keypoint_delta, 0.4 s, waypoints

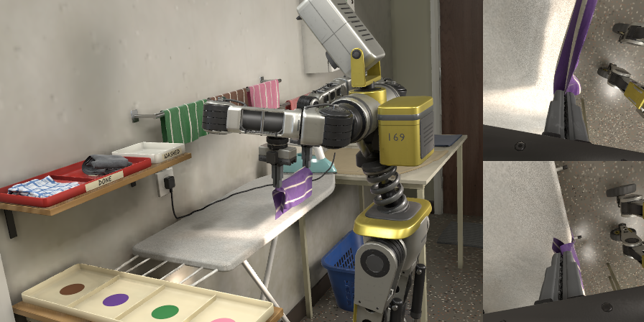R 179 485 1857, -9 99 5, 84 10 -53, 2. L 64 491 1671, -8 99 6, 84 10 -53, 2. Base. Camera 1513, -2 24 97, 99 10 0

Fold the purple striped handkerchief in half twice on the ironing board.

R505522496514502496521499491 L504516500507500490514504485 B500500500
